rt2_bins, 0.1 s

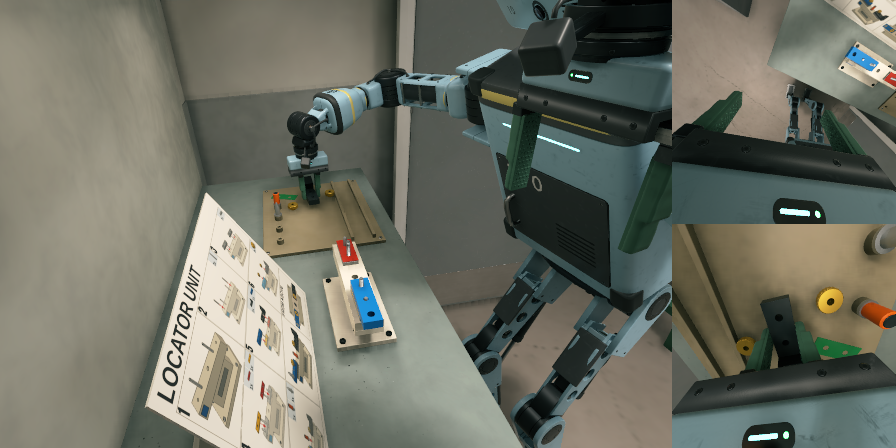R 436 -522 887, -1 0 -100, 100 -10 -1, 32. L 432 291 1239, -1 0 -100, 0 -100 0, 110. Base. Camera 721 501 1407, -28 -81 -51, -93 36 -5

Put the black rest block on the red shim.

0 129 138 139 128 128 128 255 128 128 128 128 128 128 0 128 128 128
